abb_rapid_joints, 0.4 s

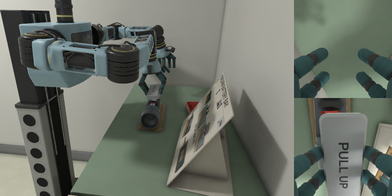R joints 85 13 -83 104 -102 95 -90, 405 41 954, 14 4 -99, 99 -1 14, 45, tips 19 -30 130, 19 31 131, -19 31 131, -19 -30 131. L joints 64 88 -61 121 -109 80 -94, 458 404 967, 36 16 -92, -56 -75 -35, 37, tips 18 27 131, 19 -27 131, -19 -27 131, -19 27 131. Torso joints 669. Base. Camera 484 -843 1269, -11 92 -37, 99 13 1
T_ROB_R: MoveAbsJ [85.2,13.2,-82.9,103.7,-101.6,94.6,-90.5], vmax, fine, tool0;
T_ROB_R: g_MoveTo 45.1;
T_ROB_R: Set_thumb [18.6,-30.0,130.3];
T_ROB_R: Set_index [18.6,31.4,130.9];
T_ROB_R: Set_middle [-18.6,31.1,130.8];
T_ROB_R: Set_ring [-18.6,-30.3,130.9];
T_ROB_L: MoveAbsJ [64.1,88.4,-61.3,121.5,-108.8,80.0,-94.3], vmax, fine, tool0;
T_ROB_L: g_MoveTo 37.5;
T_ROB_L: Set_thumb [18.3,26.6,130.7];
T_ROB_L: Set_index [18.6,-27.1,131.2];
T_ROB_L: Set_middle [-18.6,-27.0,131.0];
T_ROB_L: Set_ring [-18.6,26.8,130.9];
Set_torso [669.2];
Set_base [0.0,0.0,0.0];

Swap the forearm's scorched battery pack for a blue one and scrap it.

T_ROB_R: MoveAbsJ [82.4,-5.6,-85.9,80.4,-99.6,92.8,-94.2], vmax, fine, tool0;
T_ROB_R: g_MoveTo 30.4;
T_ROB_R: Set_thumb [18.6,-4.1,121.6];
T_ROB_R: Set_index [18.6,-8.0,114.1];
T_ROB_R: Set_middle [-18.6,-9.1,113.7];
T_ROB_R: Set_ring [-18.6,8.8,114.1];
T_ROB_L: MoveAbsJ [64.1,88.3,-61.2,121.6,-108.8,80.0,-94.2], vmax, fine, tool0;
T_ROB_L: g_MoveTo 38.1;
T_ROB_L: Set_thumb [18.4,26.6,130.6];
T_ROB_L: Set_index [18.6,-26.9,131.2];
T_ROB_L: Set_middle [-18.6,-27.7,131.0];
T_ROB_L: Set_ring [-18.6,27.7,130.8];
Set_base [-0.1,-0.1,0.0];
